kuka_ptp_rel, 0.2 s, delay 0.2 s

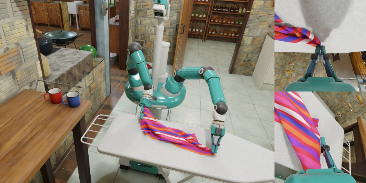R joints -33 46 127 -134 56 -74, 546 5 930, 87 2 -50, 37 -70 61, 2. L joints 23 47 62 -7 34 -24, 695 448 919, 54 1 -84, 0 100 1, 2. Torso joints 529. Camera 1598 198 1737, -85 -19 -50, -24 97 5

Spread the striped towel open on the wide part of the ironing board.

R: PTP_REL {A1 -0.10, A2 -2.34, A3 3.60, A4 -0.88, A5 -1.09, A6 0.74}
R: GRIP(0.4)
L: PTP_REL {A1 -0.60, A2 -0.63, A3 1.85, A4 -0.99, A5 -1.12, A6 1.40}
L: GRIP(0.0)
